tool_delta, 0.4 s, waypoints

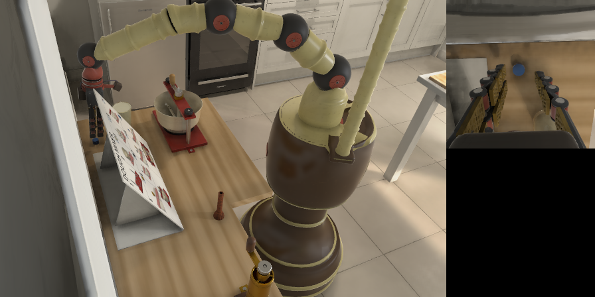R -394 845 1042, -10 99 -5, -42 0 91, 43. Base. Camera 912, 5 66 75, 100 -7 0

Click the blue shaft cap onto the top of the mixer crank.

R500496529499500500500 B500500500
